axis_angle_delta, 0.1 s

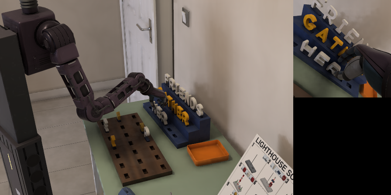R 490 -220 126, 6 -1 -100, 96 -28 6, 26, tips 13 20 105, 20 58 105, 5 58 106, -9 34 55, -18 33 50. Base. Camera -541 -1447 1063, 54 69 -48, 77 -64 -4

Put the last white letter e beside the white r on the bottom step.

position: -3.3 2.1 0.2; rotation: 0.94 -0.11 -0.33 1.7; gripper: 2.6; thumb: 0.0 -0.1 0.0; index: 0.0 0.0 0.0; middle: 0.0 0.1 0.0; ring: 0.0 0.0 0.0; little: 0.0 0.0 0.0
base: 0.0 0.0 0.0
